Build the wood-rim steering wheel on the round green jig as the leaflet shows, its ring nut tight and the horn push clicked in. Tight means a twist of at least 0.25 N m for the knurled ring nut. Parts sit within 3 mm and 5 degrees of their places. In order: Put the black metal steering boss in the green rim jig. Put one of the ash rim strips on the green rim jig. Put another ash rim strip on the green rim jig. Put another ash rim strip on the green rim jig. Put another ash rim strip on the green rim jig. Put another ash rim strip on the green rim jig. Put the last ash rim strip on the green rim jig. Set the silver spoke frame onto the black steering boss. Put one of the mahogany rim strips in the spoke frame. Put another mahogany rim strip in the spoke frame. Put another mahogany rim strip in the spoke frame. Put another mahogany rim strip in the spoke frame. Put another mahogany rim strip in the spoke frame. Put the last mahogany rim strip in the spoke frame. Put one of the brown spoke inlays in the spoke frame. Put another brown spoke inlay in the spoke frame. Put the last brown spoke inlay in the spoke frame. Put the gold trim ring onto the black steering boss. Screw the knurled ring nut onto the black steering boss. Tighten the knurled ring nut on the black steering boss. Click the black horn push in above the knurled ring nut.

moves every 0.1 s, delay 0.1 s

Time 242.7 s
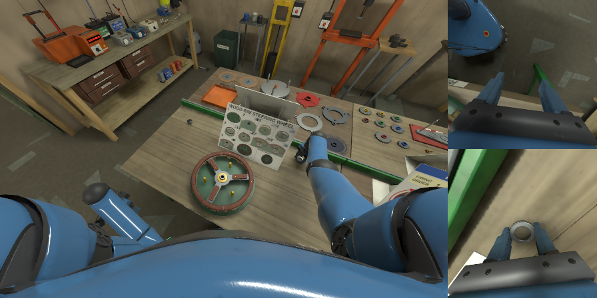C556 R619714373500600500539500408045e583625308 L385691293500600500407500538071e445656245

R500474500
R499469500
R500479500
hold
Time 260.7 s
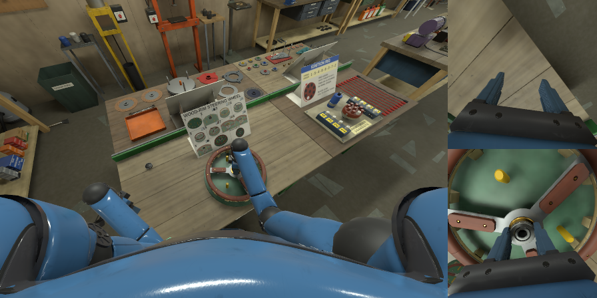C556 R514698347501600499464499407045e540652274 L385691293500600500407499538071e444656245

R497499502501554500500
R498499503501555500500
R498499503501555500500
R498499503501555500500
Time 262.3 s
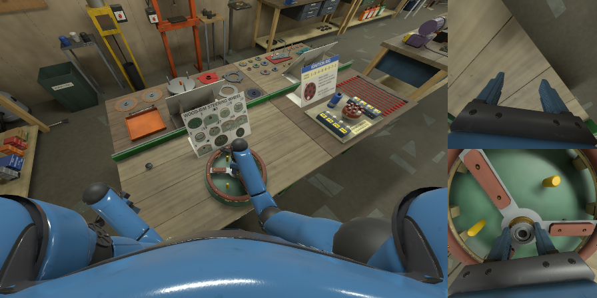C556 R513699348500600499554500584045e540652274 L385691293500600500407500538071e445656245

R500498500500519500500
hold
R500498500501501500500
hold
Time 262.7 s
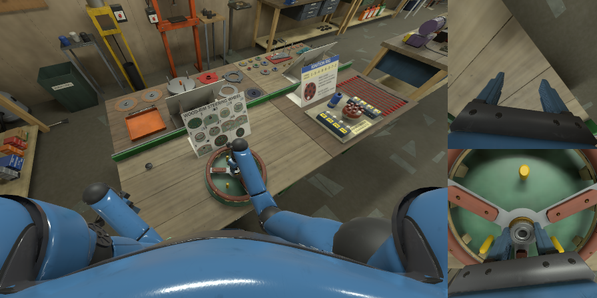C556 R513699348500600500575500566045e541652274 L385691293500600500407500538071e445656244

R500498500500500500500
R500498500500500500514
R499498500500500500512
hold
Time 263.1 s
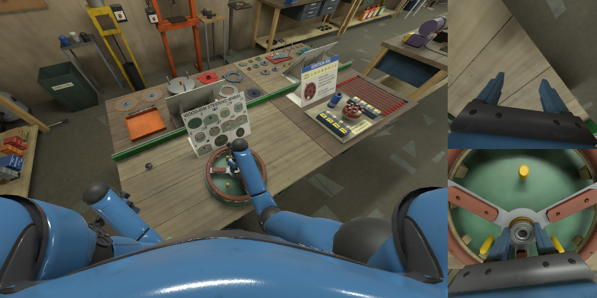C556 R513698348500600500575500566059e540652274 L385691293500600500407500538071e445656245

hold
R501501499500496500500
R501502500500489500500
R501502500500476500500
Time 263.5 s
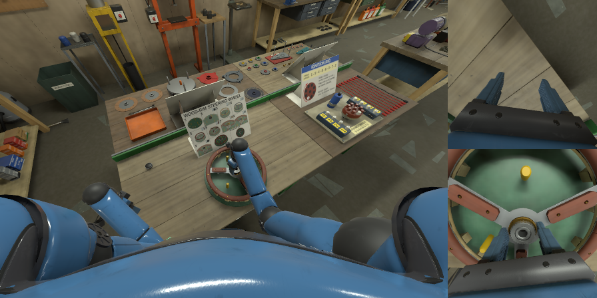C556 R513699348500600500570500572057e541652274 L385691293500600500407500538071e445656245

R500501500500459500500
R500500500500449500500
R500499499500447500500
R500499499500446500500
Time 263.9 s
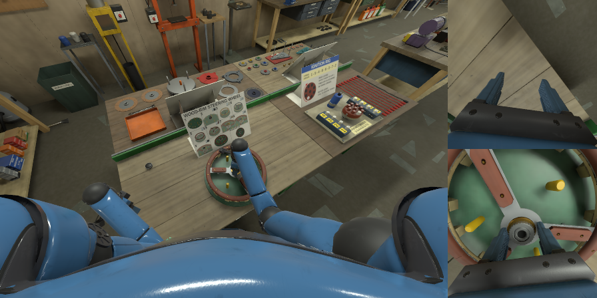C556 R513699348500600500506500600057e541652274 L385691293500600500407500538071e445656245

R500500499500446500500
R500500500500447500500
R500500500499446500500
R500500499499446500500
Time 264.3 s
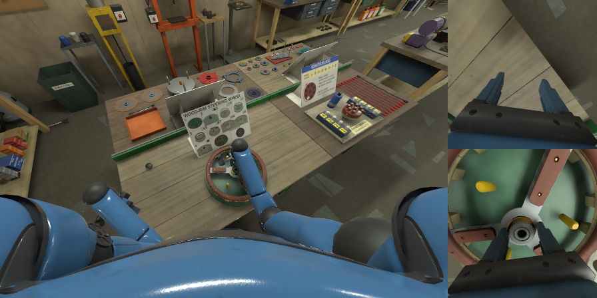C556 R513699348500600500429500571057e540652274 L385691293500600500407500538071e445656245

R500500499500446501500
R500500500500446501500
R500500500500447500500
R500499500500446500500
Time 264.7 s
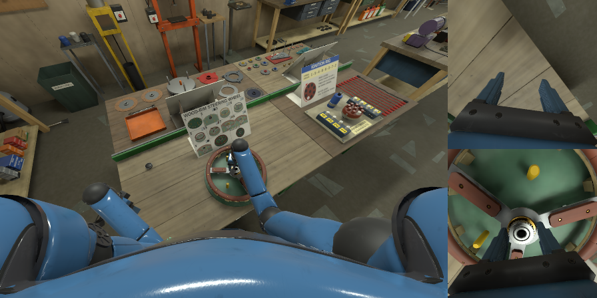C556 R513699348500600500400500495057e541652274 L385691293500600500407500538071e445656245

R500499501500446500500
R501500501500447500500
R501500500500446500500
R500500499500446500500
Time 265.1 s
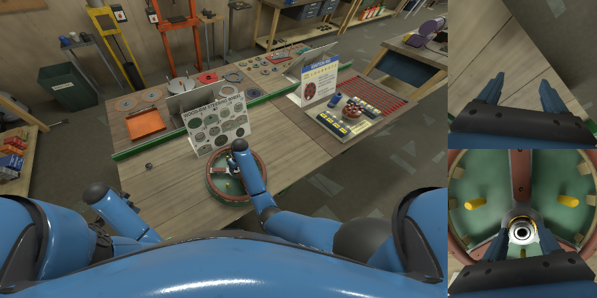C556 R514699348500600499437500423057e541652274 L385691293500600500407500538071e445656245

R500499500500446500500
R500499500500446500500
R500500500500446500500
R500500500500446500500
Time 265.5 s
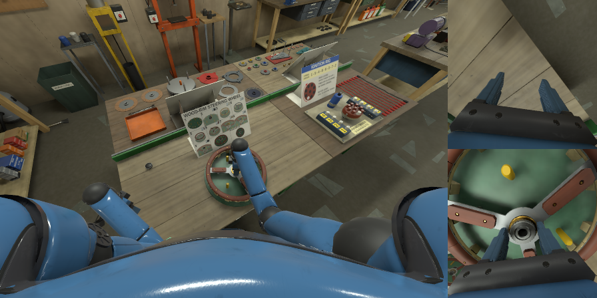C556 R514699348500600499515499401057e541652274 L385691293500600500407500538071e445656245

R500499500500447500500
R500499500500447501500
R500500500500446501500
R501500500500446500500
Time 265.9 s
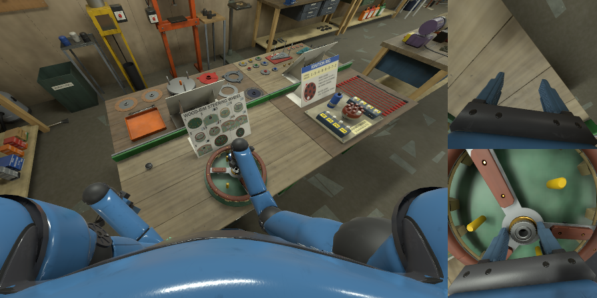C556 R514699348500600499589500454057e541652274 L385691293500600500407500538071e445656245

R500500499500446500500
R500499499500458500500
R500499500500481500500
R500500500500496500500
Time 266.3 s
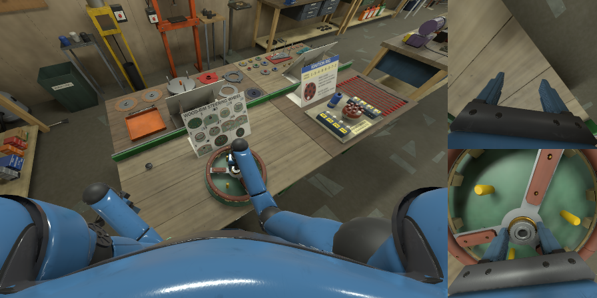C556 R514699348500600499600500500057e541652274 L385691293500600500407500538071e445656245

hold
R500500500500500500460
R500500500500500500460
R500500500500500500460
hold
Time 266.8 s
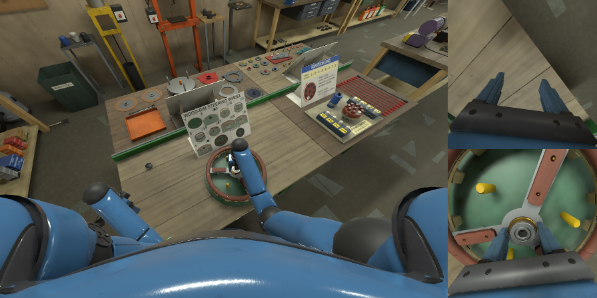C556 R514699348500600499600500500049e541652274 L385691293500600500407500538071e445656245

R500499500500500500490
R500499500500500500490
R499499500500504500490
R499499500500511500500
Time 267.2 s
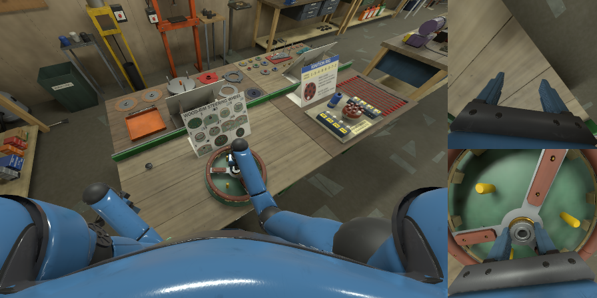C556 R514699348500600499600500498046e541652274 L385691293500600500407500538071e445656245

R499499500501524500500
R499499500501541500500
R499499500500551500500
R498499500500554500500
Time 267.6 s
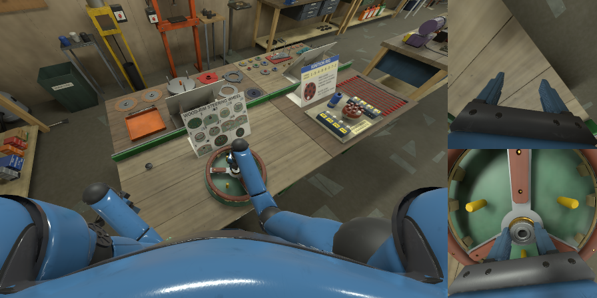C556 R514699348500600500583499445046e540652274 L385691293500600500407499538071e444656245

R498499500500554500500
R498499500500554500500
R498499500500554500500
R498499501500554500500
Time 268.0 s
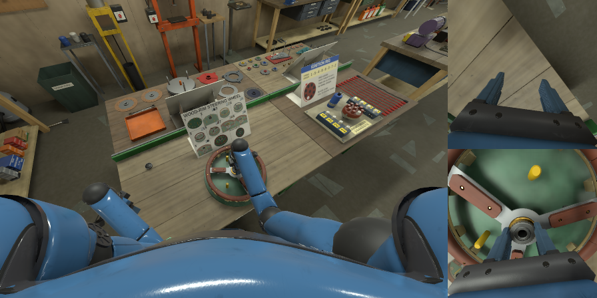C556 R514699348500600499505499400046e540652274 L385691293499600500407499538071e444656245

R498499501500554500500
R498499501500555500500
R498499501500554500500
R498499501500554500500
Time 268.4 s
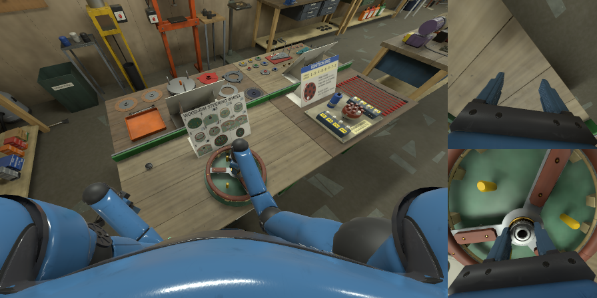C556 R514699348500600499437500423046e540652274 L385691293500600500407499538071e444656245

R498499502500554500500
R499499501500555500500
R499499501501555500500
R499499502500554500500
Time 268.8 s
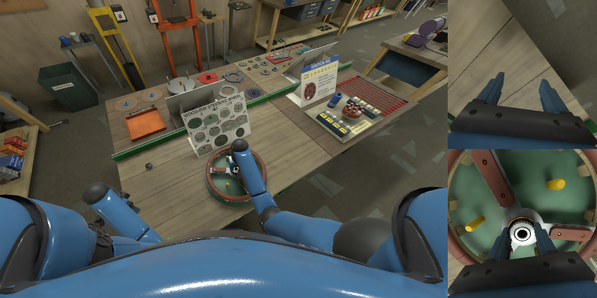C556 R514699347500600499400500506046e541652273 L385691293500600500407500538071e445656245

R499499502500554500500
R500499502501554499500
R500499502500554499500
R500499502500554499500
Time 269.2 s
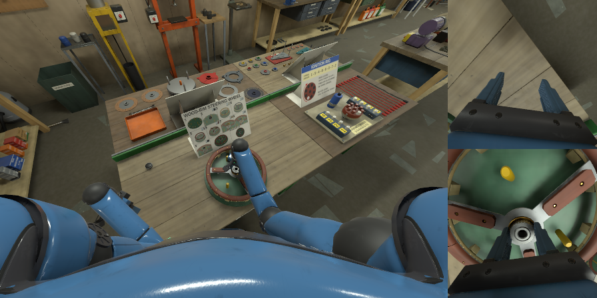C556 R513699348500600499437500578046e541652274 L385691293500600500407500538071e445656245

R500499502500554499500
R500499502500555499500
R500498501500555499500
R499498501500554500500
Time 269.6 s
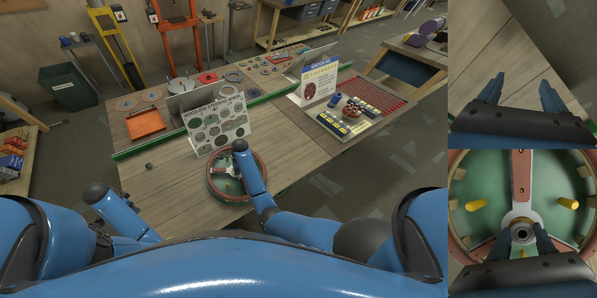C556 R513699348500600500516500599046e541652273 L385691293500600500407500538071e445656245

R499498501500554500500
R499498501500554500500
R500498501500542500500
R500498501500519500500
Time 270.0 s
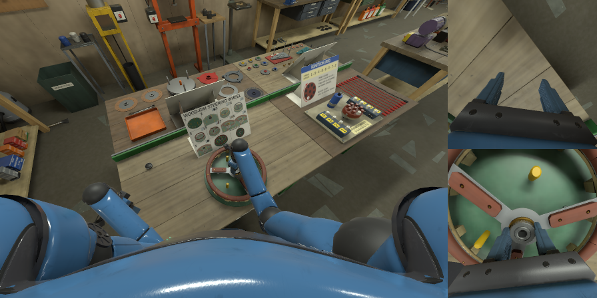C556 R513699348500600500572500569046e540652274 L385691293500600500407500538071e444656245

R499498501500505500500
hold
hold
R499498500500499500514
R499498500500499500511
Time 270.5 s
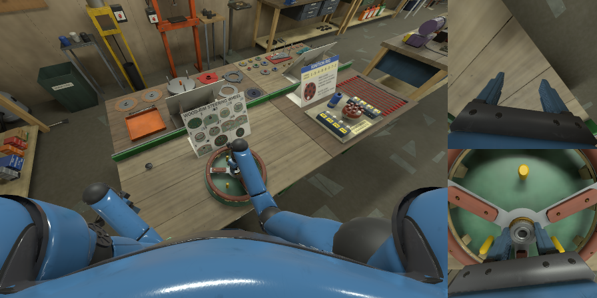C556 R513699348500600500575500566046e540652274 L385691293500600500407500538071e444656245

hold
hold
hold
R500500500
R501500500500496500500
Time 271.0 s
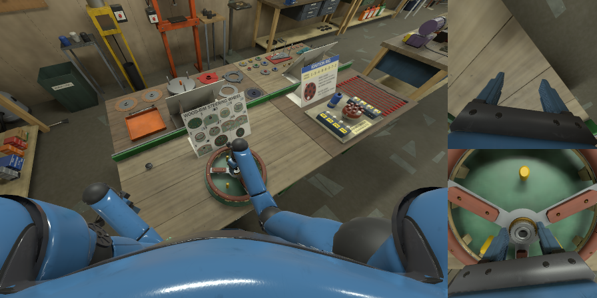C556 R513698348500600500575500566057e541652274 L385691293500600500407500538071e445656245

R501500500500489500500
R501501499500476500500
R500501499500460500500
R500500499500450500500
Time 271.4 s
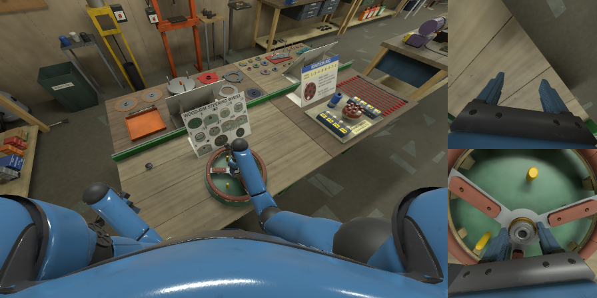C556 R513699348500600500554500584057e541652274 L385691293500600500407500538071e445656245

R500500499500447500500
R500500500500447500500
R500500500500447500500
R500500500500446500500
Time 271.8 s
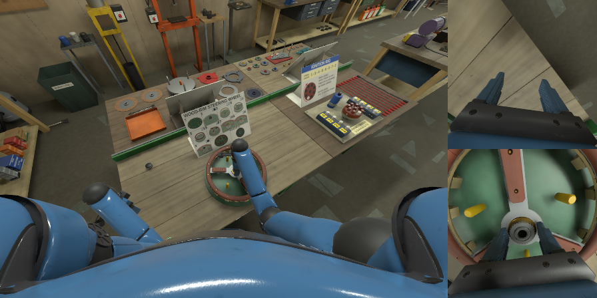C556 R513699348500600500476500597057e541652274 L385691293500600500407500538071e445656245

R500500500500446500500
R500499500499447500500
R500499500499447500500
R500500500500446500500
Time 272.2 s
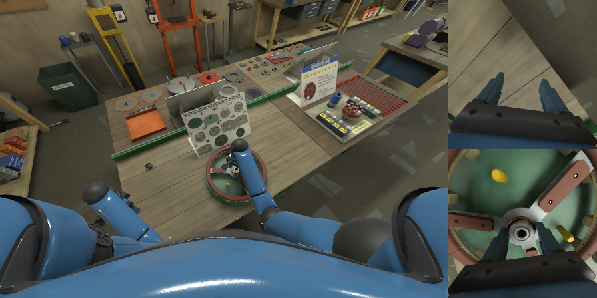C556 R513699348500600499412500547057e540652274 L385691293500600500407500538071e445656245

R500500500500447500500
R500499500500447500500
R500499500500447500500
R501500500500446500500
